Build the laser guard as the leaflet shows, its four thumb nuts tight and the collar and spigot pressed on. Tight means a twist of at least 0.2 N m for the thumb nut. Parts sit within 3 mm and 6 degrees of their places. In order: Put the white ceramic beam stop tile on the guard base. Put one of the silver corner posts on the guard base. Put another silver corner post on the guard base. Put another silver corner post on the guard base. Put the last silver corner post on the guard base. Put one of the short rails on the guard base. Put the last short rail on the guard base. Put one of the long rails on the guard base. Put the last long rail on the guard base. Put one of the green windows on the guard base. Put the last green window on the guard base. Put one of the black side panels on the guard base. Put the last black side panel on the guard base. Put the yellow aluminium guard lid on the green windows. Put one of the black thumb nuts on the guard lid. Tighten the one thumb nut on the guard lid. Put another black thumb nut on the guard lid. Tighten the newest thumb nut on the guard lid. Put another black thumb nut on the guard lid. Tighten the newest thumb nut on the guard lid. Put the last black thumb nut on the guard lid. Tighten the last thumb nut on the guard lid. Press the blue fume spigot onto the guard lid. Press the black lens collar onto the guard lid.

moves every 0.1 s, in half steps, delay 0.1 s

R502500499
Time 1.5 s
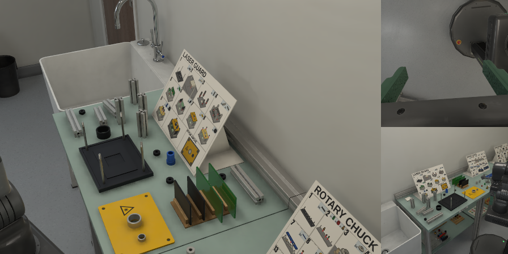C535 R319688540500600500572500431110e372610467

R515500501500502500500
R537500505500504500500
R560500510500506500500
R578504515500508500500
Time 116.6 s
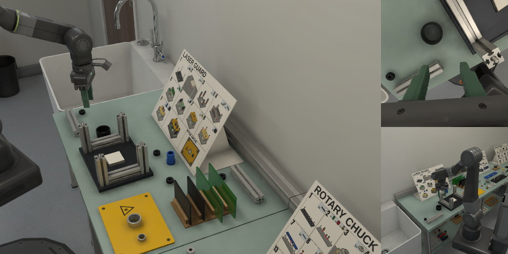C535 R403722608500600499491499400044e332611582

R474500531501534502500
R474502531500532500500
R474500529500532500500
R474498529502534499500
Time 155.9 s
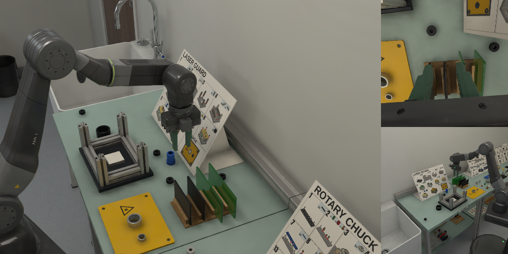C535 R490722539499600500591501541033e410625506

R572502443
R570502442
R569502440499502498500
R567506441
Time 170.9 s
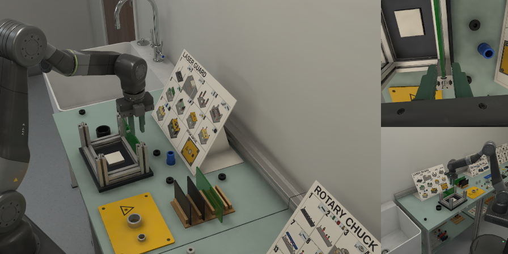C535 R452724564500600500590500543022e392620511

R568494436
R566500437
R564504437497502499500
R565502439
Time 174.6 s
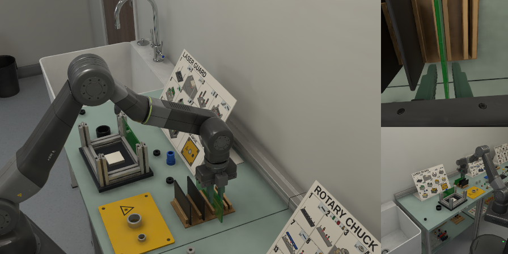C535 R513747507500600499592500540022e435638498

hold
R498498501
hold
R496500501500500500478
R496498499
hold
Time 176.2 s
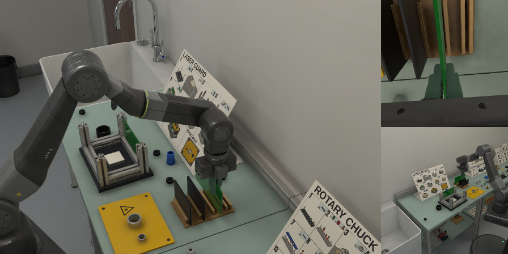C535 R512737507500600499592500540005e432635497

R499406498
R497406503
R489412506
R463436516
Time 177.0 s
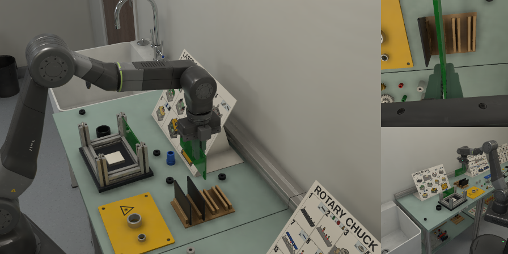C535 R501710512500600500592500540005e414623495

R417498543
R414494538
R409492536
R409494538503498501500
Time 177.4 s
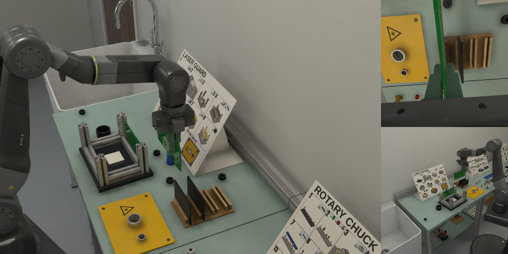C535 R481709522500600500592500540005e401618494

R414496540
R417498541
R414498540
R414496538503498501500
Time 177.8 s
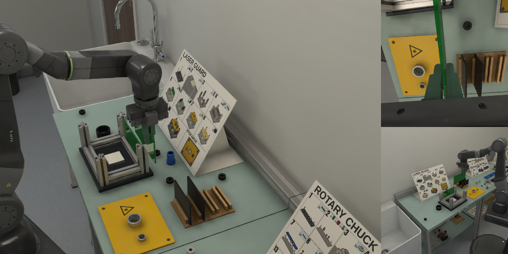C535 R464709530500600501591500541005e388614492

R414496538
R415498538
R418498539
R420500538
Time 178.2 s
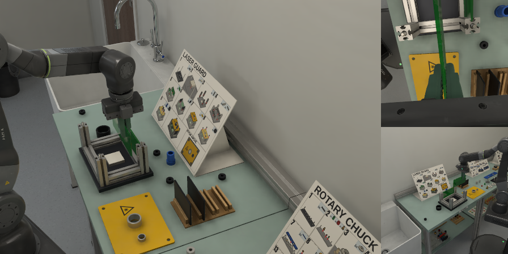C535 R443709540499600501591500542005e378611488

R420500538503498501500
R419498536
R423498535
R435510532
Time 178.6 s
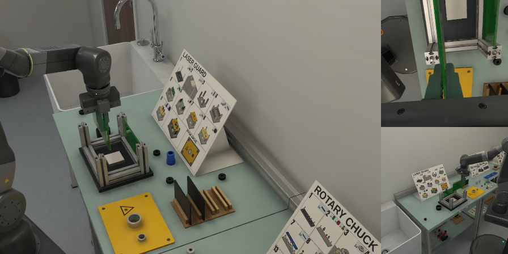C535 R426709548500600502590500543005e371610484

R447522525
R471528514
R490528503501498502500
R499516498
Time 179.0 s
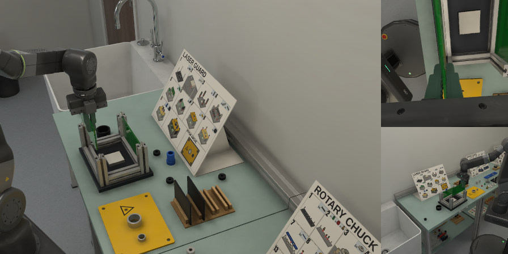C535 R417714552499600502590500543005e370610485

hold
hold
R500500500
hold
R500504500
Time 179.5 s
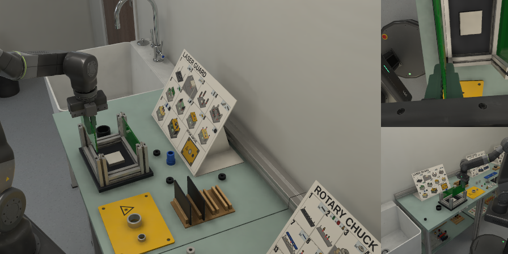C535 R417715552499600502590500543005e370611486

R500506500
R502508499
R503506497
hold
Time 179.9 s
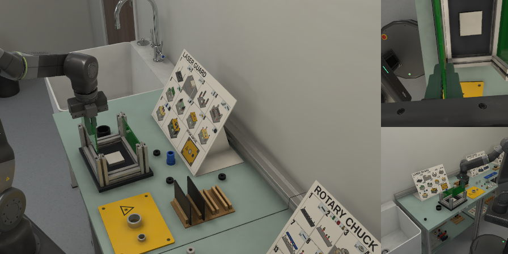C535 R417717553499600502590500543005e371611487

R499500498503500501500
hold
R500498500
hold
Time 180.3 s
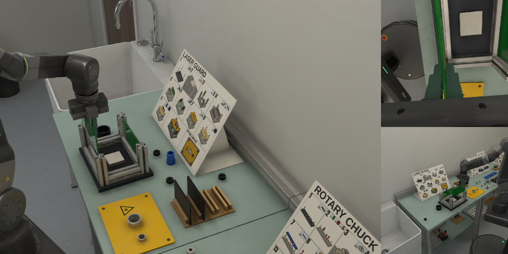C535 R417717552498600503590500543005e371611487

R500502500
R500508500
R500510500
R500508500
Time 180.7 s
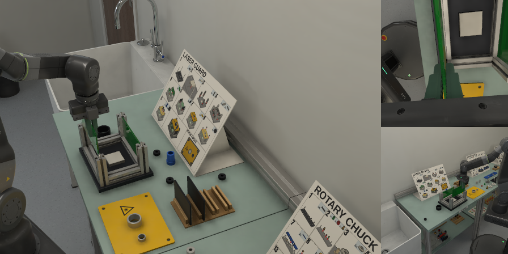C535 R417718552498600503590500543005e371611487

hold
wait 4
R502500499
hold
hold
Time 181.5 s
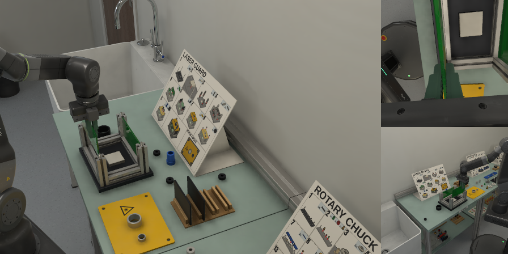C535 R418719553498600503590500543005e372611488

hold
R497498499497500499500
hold
R497500499497500499500
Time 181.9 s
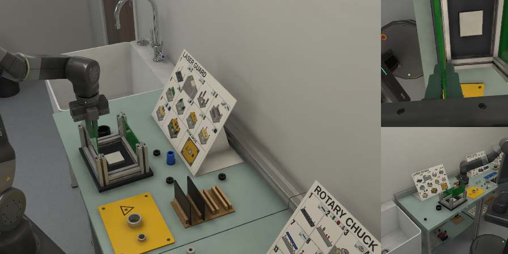C535 R418719553499600502590501543005e372611488

R499502498497500499500
R499504498497500499500
R500504500497500499500
R498506501
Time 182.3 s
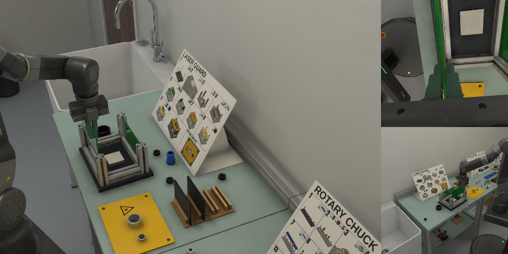C535 R417720552499600500590500543005e372611489

R497510499
hold
hold
hold
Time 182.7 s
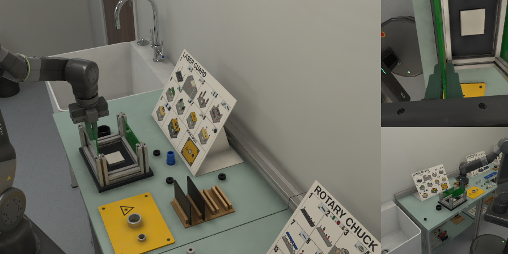C535 R417721553500600499590500543005e372611490

R502508499
R501518497
R499528498
R499534498
R499536498
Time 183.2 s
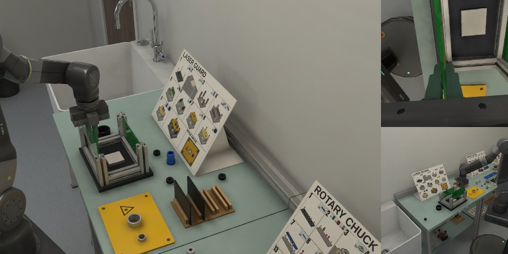C535 R417725552500600499590501543005e373612493

R499534498
R500532500
R502528499
R500520500
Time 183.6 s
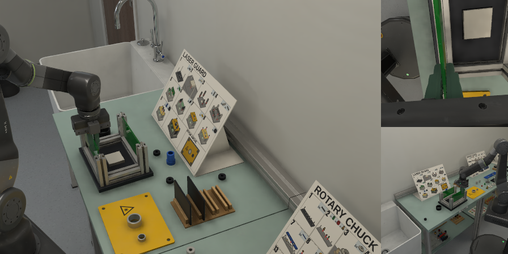C535 R417733552500600499590501543005e375613498

R499516498
R499512498
R499510498
R497508499
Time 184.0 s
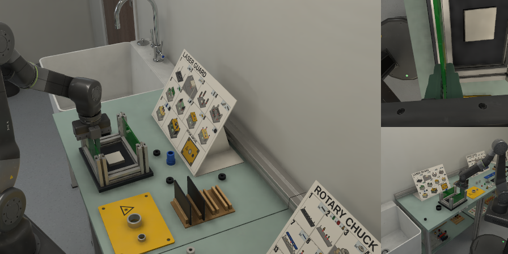C535 R417737552500600499590501543005e377614501

R497506499
R499508498
R499510498
hold
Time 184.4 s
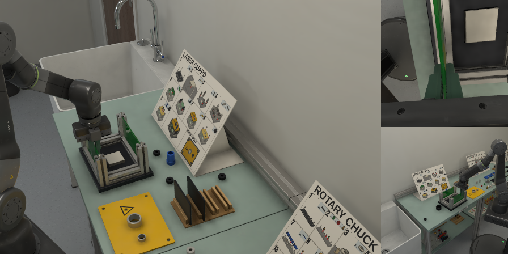C535 R417739552500600500590500543005e377614502

hold
R499502498500500500517
hold
hold
hold
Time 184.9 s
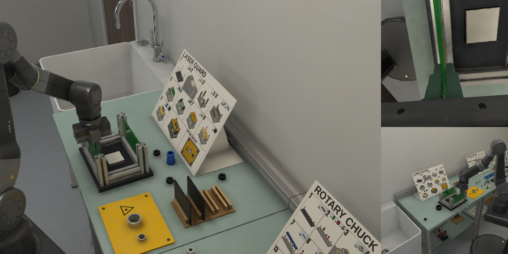C535 R417740552500600499590500543006e378614503

R500498500
hold
hold
hold
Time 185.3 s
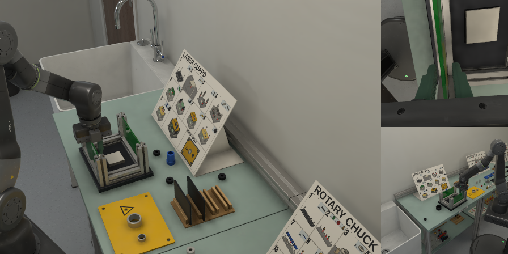C535 R417740553500600499590501543022e378614503

R499478498
R501452497
R506428492
R515418487
R540438474
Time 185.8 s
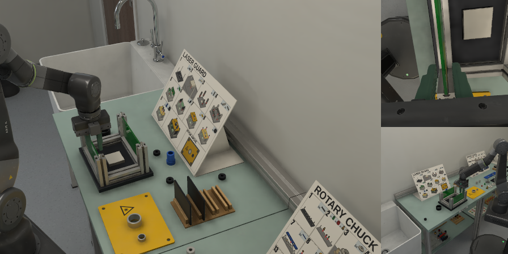C535 R418731552500600499590500543022e375612496

R568470463500502500500
R583494459
R585504456
R586508453
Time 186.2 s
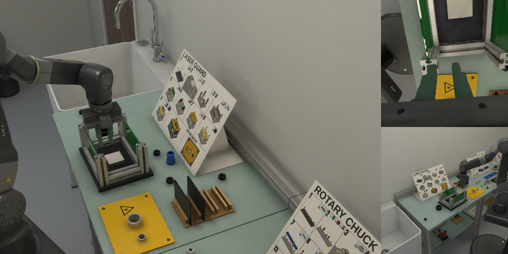C535 R428722546500600500591500542022e376612491

R585506452499502498500
R586504453
R586502453
R586500453
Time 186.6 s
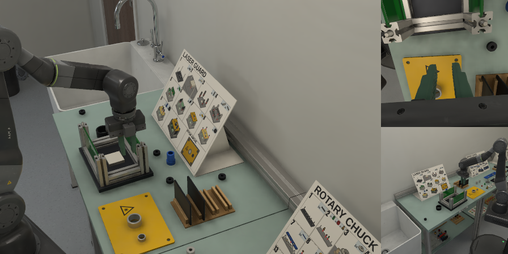C535 R449724535500600500591500542022e384613494

R583498452500502500500
R582498455
R585500456
R585500458
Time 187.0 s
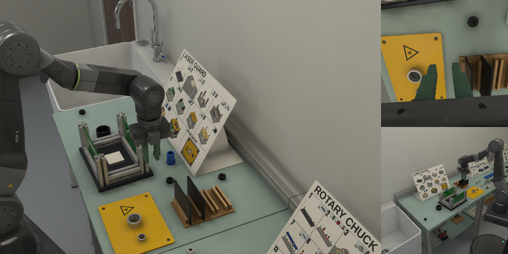C535 R468723526499600500591501541022e395616495

R588500459499502498500
R587504457
R583514457
R567528462
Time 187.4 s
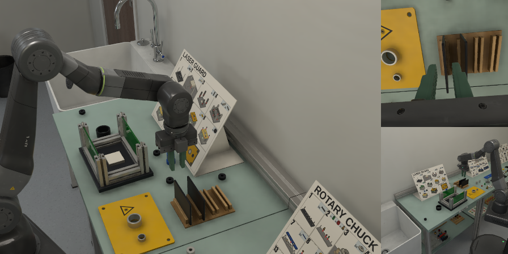C535 R487724517499600500592501540022e408621496

R548540468
R533538477
R521528487
R509514495
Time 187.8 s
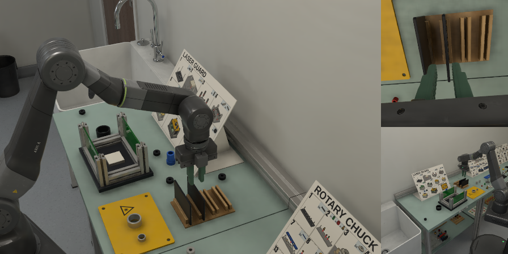C535 R499732510499600500592501540022e420627496

hold
hold
hold
hold
hold
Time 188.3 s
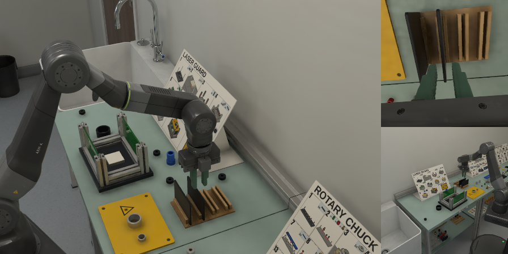C535 R501734509500600500592500540022e422628496

R496498499
hold
R496498501
hold
hold
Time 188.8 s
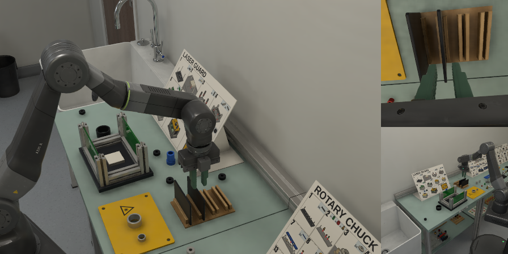C535 R500734509500600500592500540022e421628496

R496510499
R496522499
R494536500
R494542500
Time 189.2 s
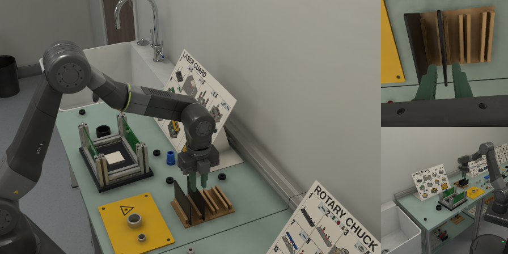C535 R500737509500600500592500540022e422629497

R494542500
R496536499
R496526499
R496518499
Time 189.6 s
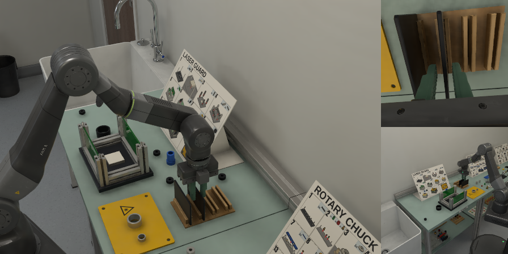C535 R500746509500600500592500540022e426631498

hold
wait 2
R498498501
hold
R499500503
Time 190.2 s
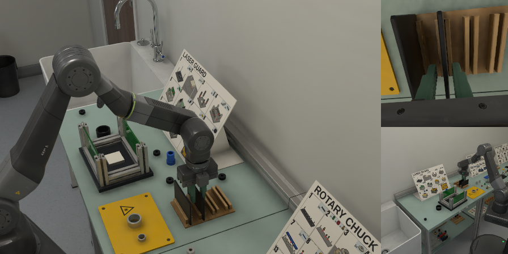C535 R499748509500600500592500540022e427632499

R500498500
R500498500
hold
hold
R497498499500502500478
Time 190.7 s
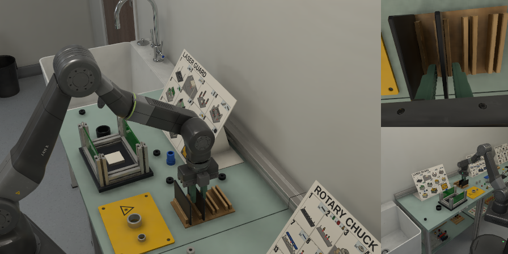C535 R500748509500600500592500540022e427632499

hold
hold
hold
R496498501
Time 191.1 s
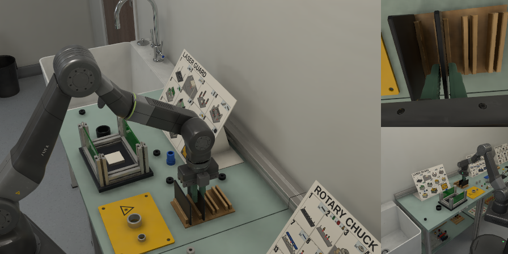C535 R500748509500600500592500539012e427632499

hold
hold
hold
R498478501
R498454501
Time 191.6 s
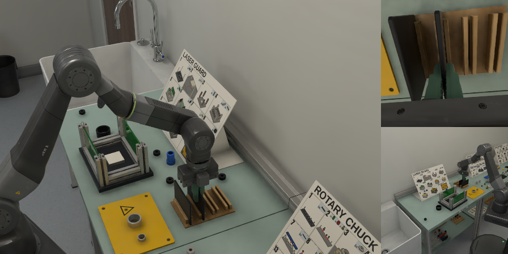C535 R500748509500600500592500539005e427632499

R498428501
R499414503
R501408502
R502408499
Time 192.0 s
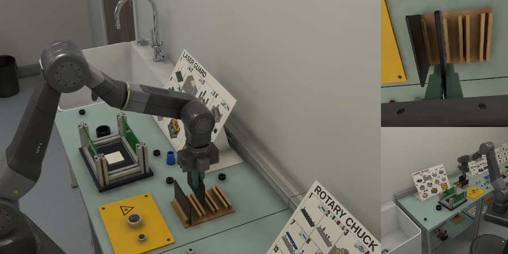C535 R500734510500600500592500539005e421628496

R498406501
R490410507
R474432523500510500500
R458460539500522500500
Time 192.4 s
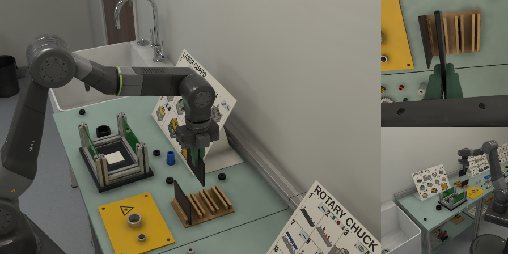C535 R500715510500600500592500539005e414623494

R443482550500530500500
R434494557502532499500
R432498562502532499500
R432498562502532499500
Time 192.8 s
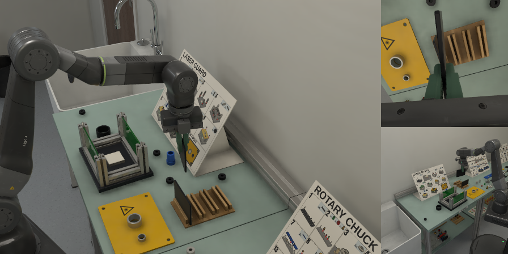C535 R487710522500600500599500517005e405619495

R432496564502532499500
R432496564502532499500
R431494560503534501500
R430492558503534501500
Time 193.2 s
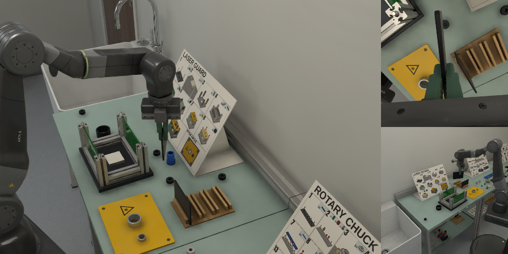C535 R475709534501600501600499496005e396617497

R430492556502532499500
R428494557502532499500
R429496559503532501500
R431498560503532501500
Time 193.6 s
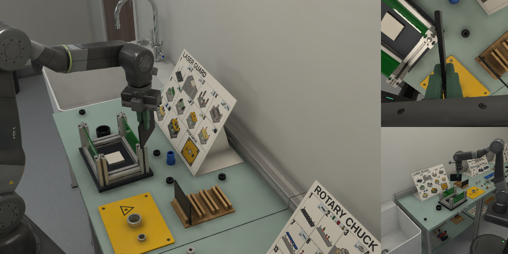C535 R457708549502600501595499468005e387615497

R435498559502532499500
R437498558502534499500
R435498559502534499500
R433500559503532501500
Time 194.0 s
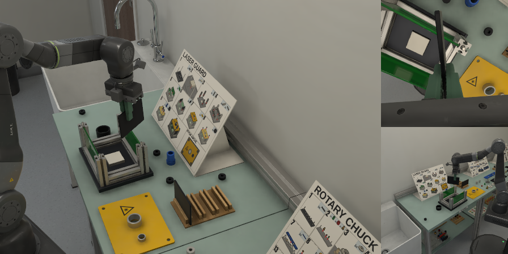C535 R443708562503600502584499445005e382614499

R435500561503532501500
R436500563502532499500
R434500563502532499500
R434500563503532501500
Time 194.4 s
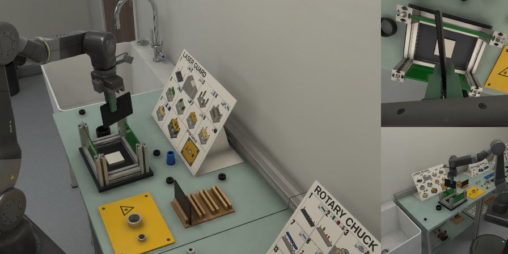C535 R429708575504600502568499427005e379614503

R435500561503534501500
R438502556502532499500
R448512542502526499500
R466524530503518501500
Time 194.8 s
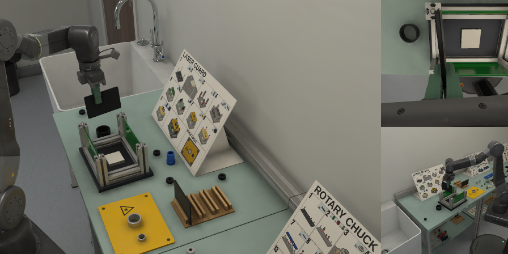C535 R417709587504600502551499414005e375616509

R483530514503510501500
R495528504
R501516496
R501504496
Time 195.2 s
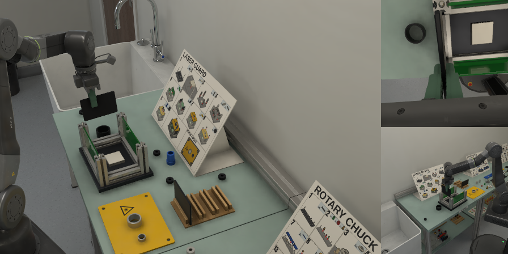C535 R412715592504600502543500410005e375618514

hold
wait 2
R501498497
R503498495
hold
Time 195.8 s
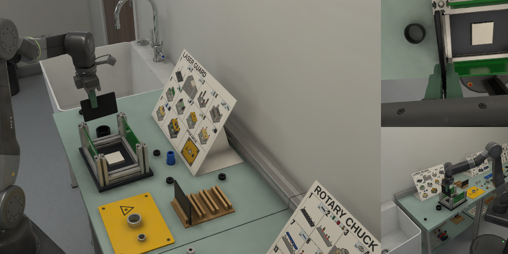C535 R412716591504600503543500410005e375618514

R501498496
hold
hold
R501502497
R501504497
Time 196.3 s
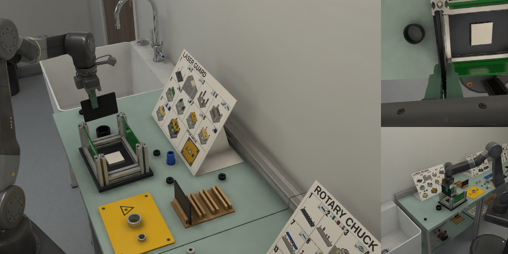C535 R412716591504600502543500410005e375617514

R501506497
R501506497
R501506497
R501506497
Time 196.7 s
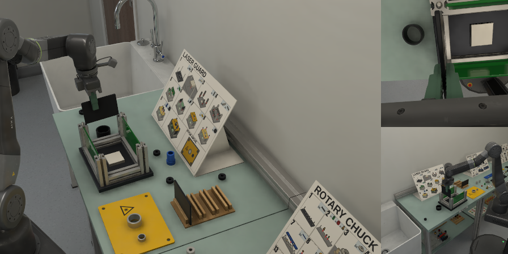C535 R413717591504600502543500410005e375618514

hold
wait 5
R497498499
hold
hold
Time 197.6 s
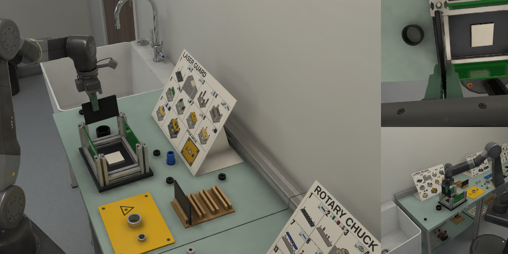C535 R413718591504600503543500410005e375618515

hold
R501502497498500501500
R501504497499500503500
R502506499499500504500
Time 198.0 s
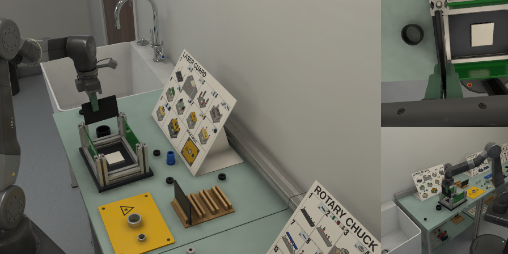C535 R413718591504600502543500410005e375618515

R502504499499500504500
R501502497497500503500
R501502497497500503500
R501504496
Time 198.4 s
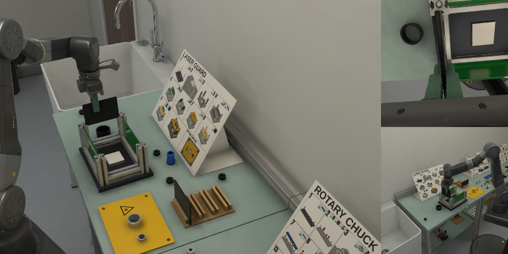C535 R413720591501600500543500410005e376619517

R501506496
R501504496
hold
hold
